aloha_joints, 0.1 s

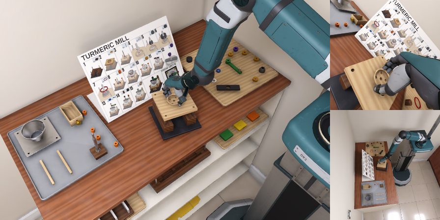R joints 85 62 106 -25 -1, 122 -536 123, -1 0 -100, 10 -100 0, 49, tips 16 16 124, 21 79 125, 4 80 125. Torso joints 980. Base. Camera 625 48 1029, -38 -49 -78, -78 63 -1
[1.483, 1.080, 1.857, -0.444, -0.012, 0.51, 0.016, 0.016, 0.124, 0.021, 0.079, 0.125, 0.004, 0.080, 0.125, 0.980, 0.000, 0.000, 0.000]

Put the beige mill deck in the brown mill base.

[1.484, 1.089, 1.852, -0.448, -0.013, 0.36, 0.017, 0.042, 0.118, 0.020, 0.059, 0.121, 0.005, 0.071, 0.123, 0.980, 0.000, 0.000, 0.000]
